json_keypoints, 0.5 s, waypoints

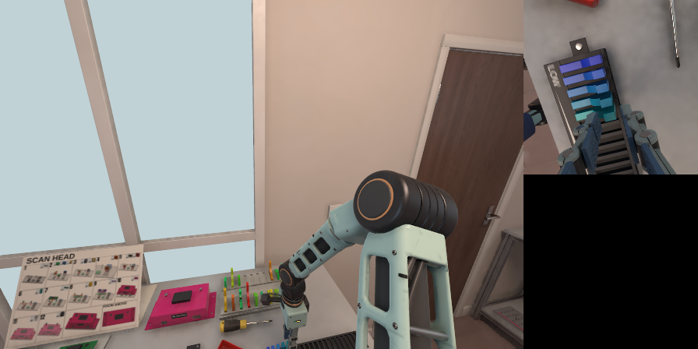R 392 -50 73, 0 0 -100, 100 -1 0, 27. Base. Camera 12 117 757, 94 -18 -28, -19 -98 0
{"arm": {"points": [391.7, -50.1, 192.9, 368.0, -49.5, 72.9, 415.3, -49.9, 72.9]}, "base": [0.0, 0.0, 0.000]}

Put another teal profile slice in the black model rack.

{"arm": {"points": [427.7, -58.4, 233.8, 404.1, -57.9, 113.8, 451.3, -58.3, 113.8]}}
